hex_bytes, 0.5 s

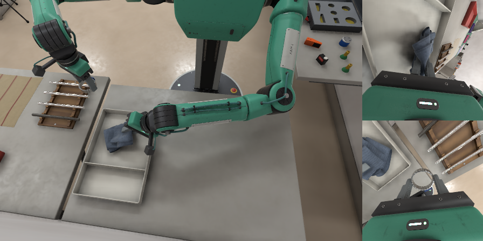R -362 574 462, 0 100 0, -83 0 55, 58. L -217 659 310, -75 65 11, -65 -76 9, 11. Base. Camera 1514, -3 88 47, 100 3 0

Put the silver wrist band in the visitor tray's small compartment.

80080080080080080080A8006D681678380980CF24800800800
